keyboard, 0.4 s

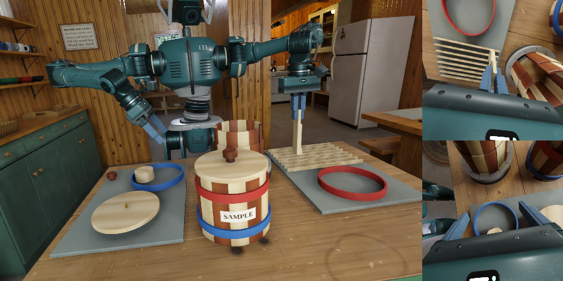R -175 201 699, 54 84 6, 11 0 -99, 110. L 258 172 696, 1 100 0, -100 1 -9, 8. Base. Camera 372, -2 32 95, 100 8 0

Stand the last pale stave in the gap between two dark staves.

L> a35 f1 s19 e17 x8
